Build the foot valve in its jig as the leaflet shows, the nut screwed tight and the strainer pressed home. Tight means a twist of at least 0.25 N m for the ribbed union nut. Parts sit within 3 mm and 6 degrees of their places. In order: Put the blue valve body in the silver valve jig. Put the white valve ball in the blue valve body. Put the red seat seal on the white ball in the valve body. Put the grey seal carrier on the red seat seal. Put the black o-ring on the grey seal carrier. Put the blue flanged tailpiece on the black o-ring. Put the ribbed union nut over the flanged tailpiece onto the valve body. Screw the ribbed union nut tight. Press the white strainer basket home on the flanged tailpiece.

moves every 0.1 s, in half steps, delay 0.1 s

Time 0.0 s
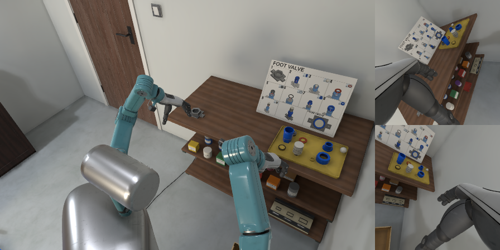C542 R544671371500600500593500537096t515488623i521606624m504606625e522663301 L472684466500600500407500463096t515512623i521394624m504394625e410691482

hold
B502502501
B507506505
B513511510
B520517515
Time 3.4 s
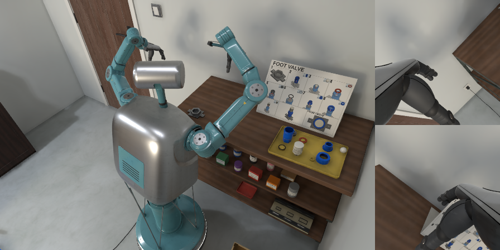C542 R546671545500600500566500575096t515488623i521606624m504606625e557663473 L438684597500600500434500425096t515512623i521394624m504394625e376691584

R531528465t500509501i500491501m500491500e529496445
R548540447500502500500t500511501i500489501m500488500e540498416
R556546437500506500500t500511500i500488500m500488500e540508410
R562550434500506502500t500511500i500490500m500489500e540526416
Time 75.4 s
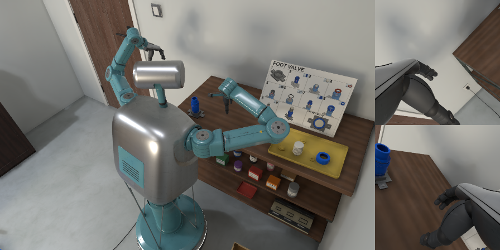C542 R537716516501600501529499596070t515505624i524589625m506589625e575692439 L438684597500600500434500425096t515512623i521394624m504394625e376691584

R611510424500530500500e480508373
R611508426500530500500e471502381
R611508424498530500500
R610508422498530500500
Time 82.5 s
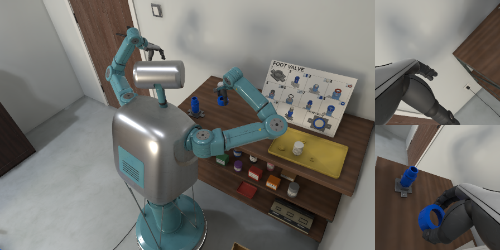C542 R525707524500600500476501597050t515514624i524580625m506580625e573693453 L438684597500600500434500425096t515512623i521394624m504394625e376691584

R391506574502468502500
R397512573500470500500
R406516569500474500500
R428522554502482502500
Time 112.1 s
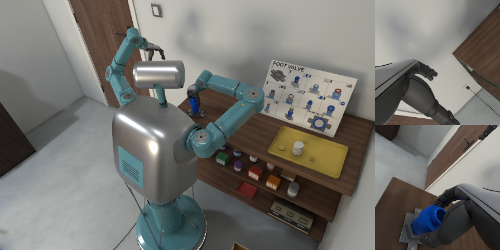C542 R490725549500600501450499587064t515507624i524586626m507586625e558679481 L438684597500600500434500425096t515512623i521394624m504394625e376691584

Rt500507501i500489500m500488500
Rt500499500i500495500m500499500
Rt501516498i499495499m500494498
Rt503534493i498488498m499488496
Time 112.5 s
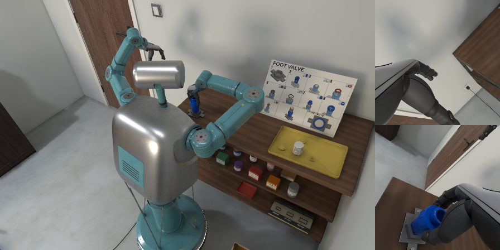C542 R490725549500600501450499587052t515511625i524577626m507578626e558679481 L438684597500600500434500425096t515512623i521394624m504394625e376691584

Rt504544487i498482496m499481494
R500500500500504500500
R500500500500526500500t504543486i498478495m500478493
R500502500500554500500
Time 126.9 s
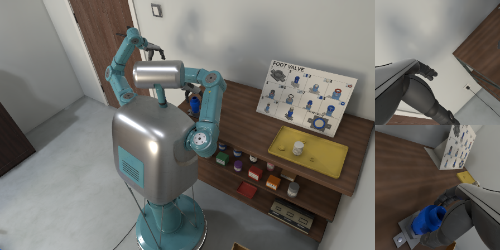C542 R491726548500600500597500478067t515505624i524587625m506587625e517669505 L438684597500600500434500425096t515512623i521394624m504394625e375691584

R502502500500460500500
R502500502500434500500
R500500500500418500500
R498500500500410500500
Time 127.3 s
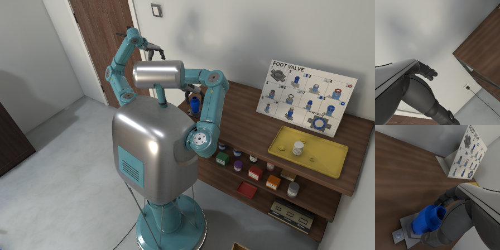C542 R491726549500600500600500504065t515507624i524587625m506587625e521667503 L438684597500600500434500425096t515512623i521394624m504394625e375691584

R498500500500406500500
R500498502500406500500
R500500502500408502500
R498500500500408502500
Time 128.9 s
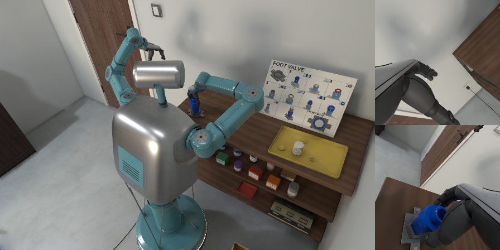C542 R490726548500600500460500592065t515507624i524587625m506586625e558678481 L438684597500600500434500425096t515512623i521394624m504394625e375691584

Rt500512500i500488500m500488500
Rt500499500i500488500m500488500
Rt501508500i499498500m500497499
Rt502526496i499492499m500491497
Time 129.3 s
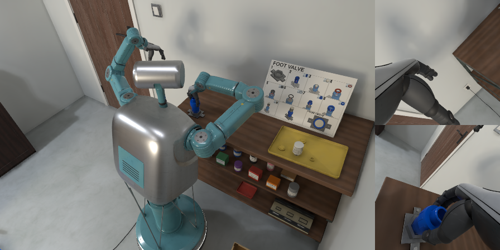C542 R490726549500600501461499592052t514510625i524576626m506577626e558678481 L438684597500600500434500425096t515512623i521394624m504394625e375691584

Rt504543489i498486497m499486495
Rt504543487i498481496m499481494
R500500500500514500500t504543486i498477495m499478493
R500500500500540500500
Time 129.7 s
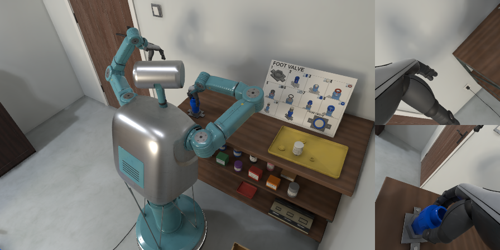C542 R490726548500600500461500592049t515514624i524578626m506578626e558678481 L438684597500600500434500425096t515512623i521394624m504394625e375691584

R500502500500566500500e467458519
R500500502500584500500
R500500502500592500500
R500500500500594500500
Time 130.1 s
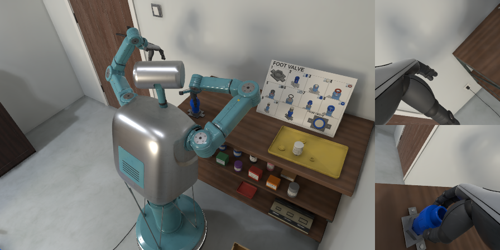C542 R490726548500600500502500600049t514515625i525578626m506578626e552671484 L438684597500600500434500425096t515512623i521394624m504394625e376691584

R500500500500594500500
R502500500500594500500
R502500500500592500500
R502500498500584498500
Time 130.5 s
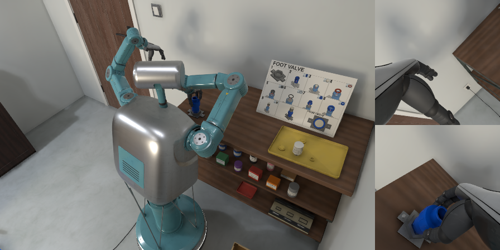C542 R490726549499600501565500576049t514515624i525578626m506578626e538666494 L438684597500600500434500425096t515512623i521394624m504394625e376691584

R502500498500572498500
R502500498500560500500t508543486i496478494
R501500496498550500500
R501500496498542500500t513543486m499477492
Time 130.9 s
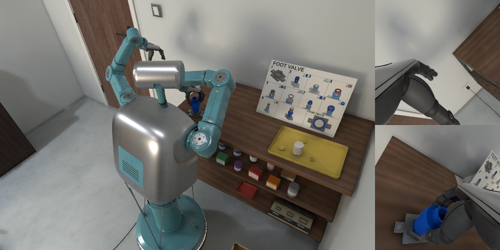C542 R490726549500600501594499533048t508515624i526576626m507579626e526666500 L438684598500600500434500425096t515512623i521394624m504394625e376691584

R501500494498530500500
R503500493t517543486m498476492
Rt519543486
hold
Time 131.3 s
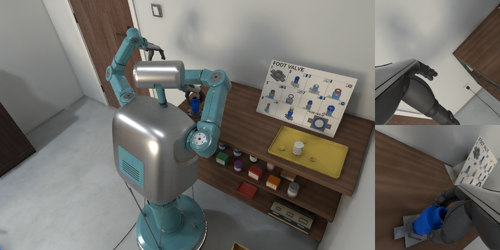C542 R490726549501600501599499515047t506515624i526576625m508579626e522667502 L438684598500600500434500425096t515512623i521394624m504394625e376691584

Rt520543486
Rt511523496i497489498m499487497
Rt499500500i500499500m501500500
Rt499499500i500501500m500501500
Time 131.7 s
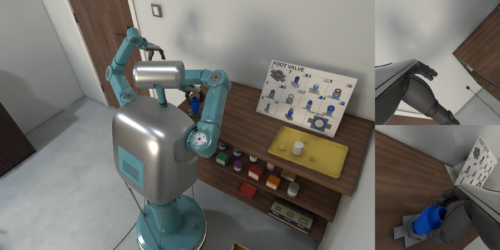C542 R490726549501600500599499515048t507515624i527576625m508579626e522667502 L438684597500600500434500425096t515512623i521394624m504394625e376691584

Rt499499500i500502500m500502500
Rt500500499i499502500m500503500
Rt500499500i499502500m500503500
Rt504493500i498508500m499507500
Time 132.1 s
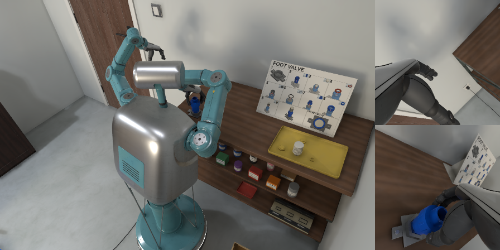C542 R491726548500600500599500513054t506512623i527579625m508582626e523667502 L438684597500600500434500425096t515512623i521394624m504394625e376691584

Rt506492501i498510500m499508500
Rt507495501i498506500m499505500
Rt505499500m499500499
R500490500t503502500
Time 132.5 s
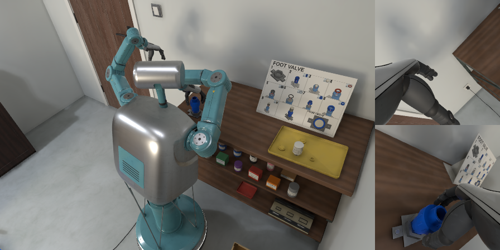C542 R491726548500600500599500513069t512505624i525588625m507589626e523667502 L438684597500600500434500425096t515512623i521394624m504394625e376691584

R500472500
R500458498t501501500i500499500e495470487
R504454497e490458482
R514458491e503458475
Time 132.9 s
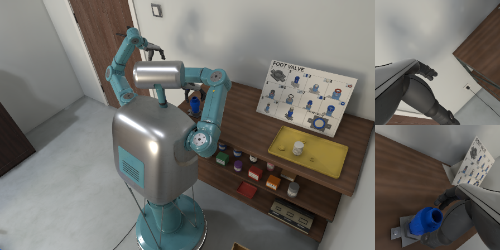C542 R491721548500600500599500513066t514506624i524587625m507587625e522664501 L438684597500600500434500425096t515512623i521394624m504394625e376691584

R528466480500496500500
R539476471500492500500
R544484468500492500500
R552490465500492500500e551480459
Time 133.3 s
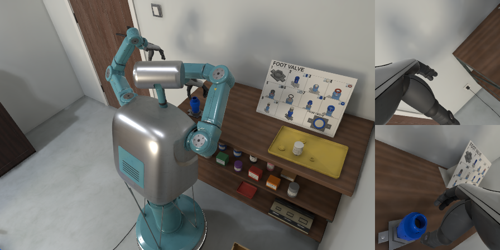C542 R496714544500600500599500516066t515507624i524587625m507587625e526657495 L438684597500600500434500425096t515512623i521394624m504394625e376691584

R562494456500490500500e554464438
R576496445500488500500e557456419
R594498433500488500500e572472405
R603500427498488500500e588496396
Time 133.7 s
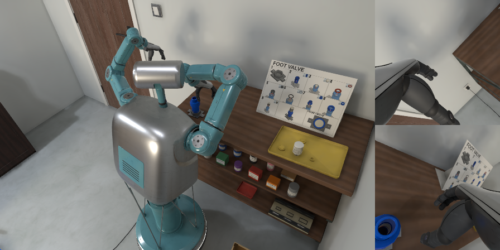C542 R509713535500600501597500523065t515507624i524587625m507587625e538650482 L438684597500600500434500425096t515512623i521394624m504394625e375691584

R607502424498490500500e588514392
R604504423e579522387
R604504421e569530381
R606506419500506498500e558538377
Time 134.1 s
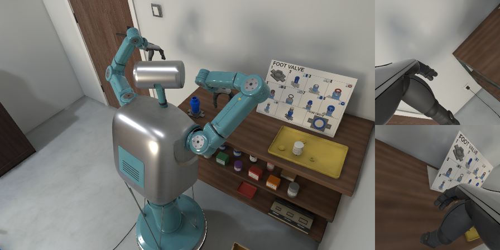C542 R531713519500600501596500530065t515507624i524587625m507587625e556652459 L438684597500600500434500425096t515512623i521394624m504394625e376691584

R605506417500510498500e546548378
R606508419498512500500e534554378
R604508419498512500500
R604508419500512498500
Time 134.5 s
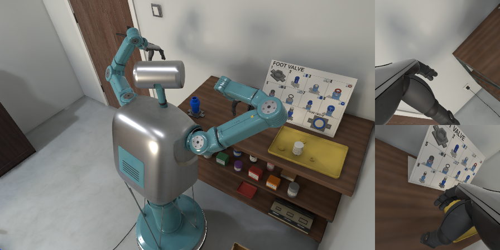C542 R553714502500600500597500524065t515507624i524587625m507587625e566662432 L438684597500600500434500425096t515512623i521394624m504394625e376691584

R606506421500508498500
R606508421
R604512421
R600516422500496498500
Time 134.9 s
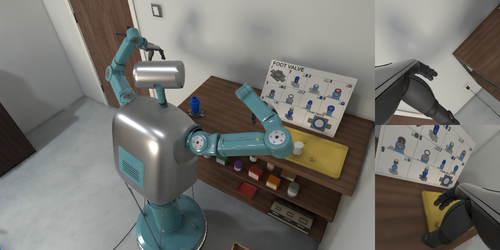C542 R578716483499600501598500519065t515507624i524587625m507587625e566682404 L438684597500600500434500425096t515512623i521394624m504394625e376691584

R600516422500492498500
R600516422500490498500
R597520425500490498500
R581522436500490498500
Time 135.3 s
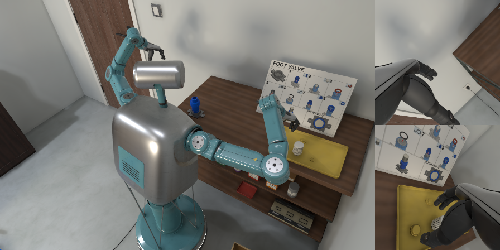C542 R596719468499600501597500524065t515507624i524587625m507587625e561693393 L438684597500600500434500425096t515512623i521394624m504394625e376691584

R558526453
R535520474500496498500
R514510491
hold
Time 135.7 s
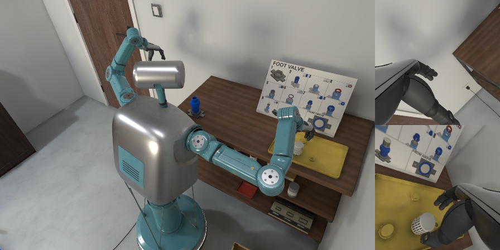C542 R610724458500600500596500529065t515507624i524587625m507587625e557699387 L438684597500600500434500425096t515512623i521394624m504394625e376691584

hold
R500500500
R500512500
R498532502
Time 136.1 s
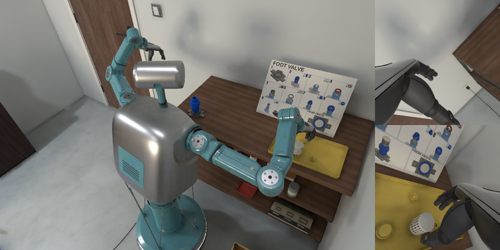C542 R610724457500600500596500529065t515507624i524587625m507587625e557699387 L438684597500600500434500425096t515512623i521394624m504394625e376691584

R498546502
R500548500
R500534500
R500516500
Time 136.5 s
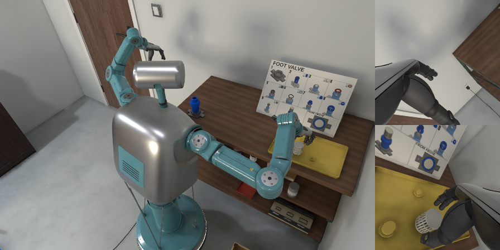C542 R610733458500600500596500529065t515507624i524587625m507587625e555701386 L438684597500600500434500425096t515512623i521394624m504394625e376691584

Re498506502
hold
hold
hold
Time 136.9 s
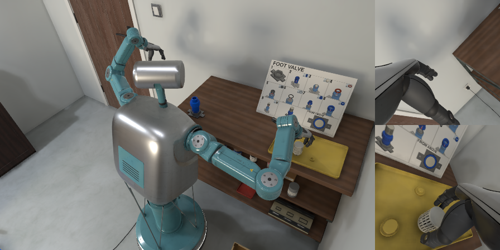C542 R610735458500600500596500529065t515507624i524587625m507587625e555702386 L438684597500600500434500425096t515512623i521394624m504394625e375691584

Rt500505500i500495500m500495500
hold
Rt500505500i500495500m500495500
Rt500504500i500495500m500495500
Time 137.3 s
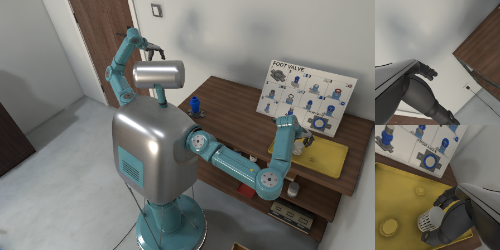C542 R610735458500600500596500529057t515511624i524582625m507583625e555702386 L438684597500600500434500425096t515512623i521394624m504394625e375691584

Rt500504500i500495500m500495500
Rt500504500i500495500m500495500
Rt500504500i500495500m500495500
Rt500504500i500495500m500495500
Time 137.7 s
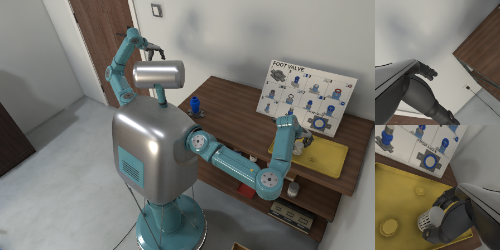C542 R610735458500600500596500529047t515515624i524577625m507577625e555702386 L438684597500600500434500425096t515512623i521394624m504394625e375691584

Rt500504500i500495500m500495500
Rt500504500i500495500m500495500
Rt500504500i500495500m500495500
Rt501500500i500499500m500501500
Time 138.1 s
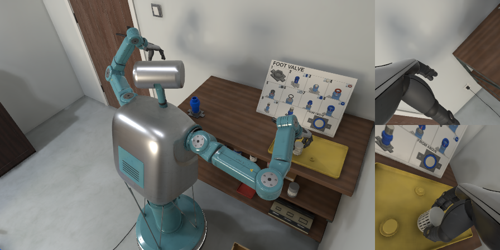C542 R610735458500600500596500529038t515518624i524571626m507572625e555702386 L438684597500600500434500425096t515512623i521394624m504394625e375691584

Rt501510499i499496499m500497499
Rt502520496i498491498m499492498
Rt502527493i498487497m499488496
hold
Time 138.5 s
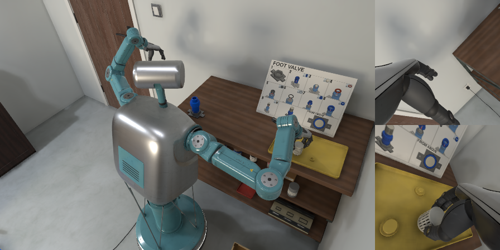C542 R610735458500600500596500529035t515521624i524571626m506571625e555702386 L438684597500600500434500425096t515512623i521394624m504394625e375691584

R500494500t502526493i498485496m500486496
R500482500
R500470500
R498466500
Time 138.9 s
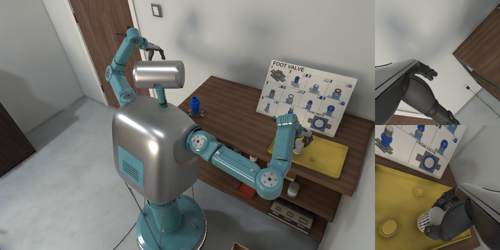C542 R610732458500600500596499529034t515521624i524570625m506570625e555701386 L438684597500600500434500425096t515512623i521394624m504394625e375691584

R498464500
R500462500
R500468500
hold
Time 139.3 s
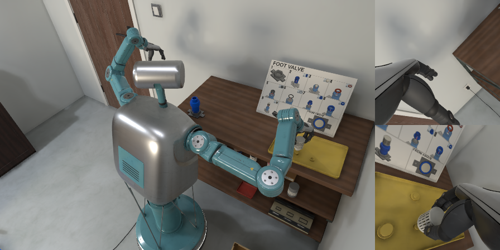C542 R610724458500600501596499529034t515521624i524570625m506570625e557699387 L438684597500600500434500425096t515512623i521394624m504394625e375691584

hold
hold
R479492517
R452482537500496500500t501527492m500487495
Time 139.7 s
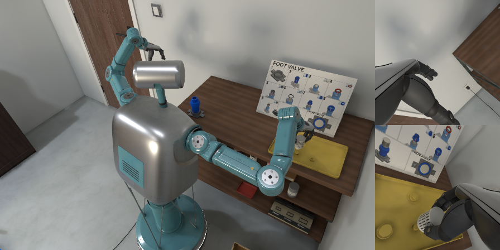C542 R609723458500600500596500529034t515521624i524570625m506570625e557699387 L438684597500600500434500425096t515512623i521394624m504394625e375691584

R426472556500488500500
R408464566498478500500
R401462574500470500500
R402464578500466502500
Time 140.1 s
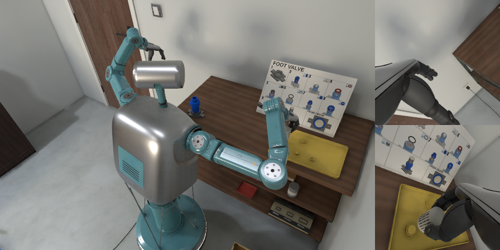C542 R593717470501600500592499540034t515521624i524570625m506570625e560694391 L438684597500600500434500425096t515512623i521394624m504394625e376691584

R400466578500462502500
R398464579500460502500
R396468579500458502500e518440557
R394472579500456502500e515436560
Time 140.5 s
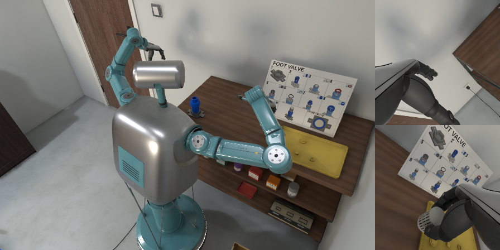C542 R572710486501600500578500563034t514521624i524570625m506570625e565685400 L438684597500600500434500425096t515512623i521394624m504394625e376691584

R392474580500454502500e512438567
R391476582500452502500e508438576
R393480582502452502500e502442579
R394482579502452502500
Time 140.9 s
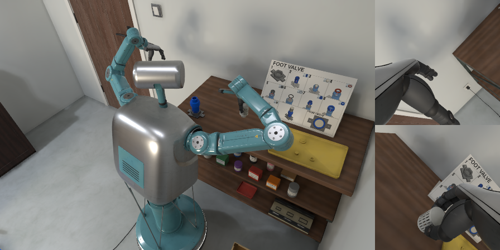C542 R549705503501600499553500585034t514521624i524570625m506570625e567672415 L438684597500600500434500425096t515512623i521394624m504394625e376691584

R392484580500452502500
R391486584500452502500
R392490588502454502500e479462606
R394494588502456502500e472468608
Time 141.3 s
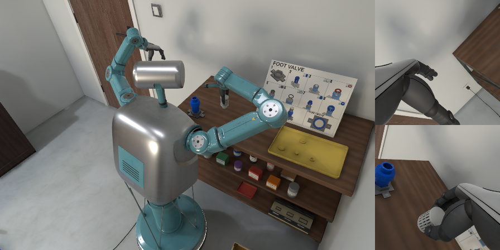C542 R527702520500600499521501598034t514521624i524570625m506570625e566662435 L438684597500600500434500425096t515512623i521394624m504394625e376691584

R393496586502460502500e466476609
R391496582502464502500e458484611
R394500579502468502500e453490606
R403506573502472502500e451498596
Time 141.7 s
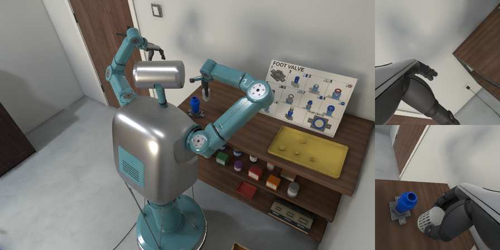C542 R504701537500600499493501600034t514521624i524570625m506570625e559656459 L438684597500600500434500425096t515512623i521394624m504394625e376691584

R426512558502478502500e458504574
R451518541502486502500
R478512523
R493504508
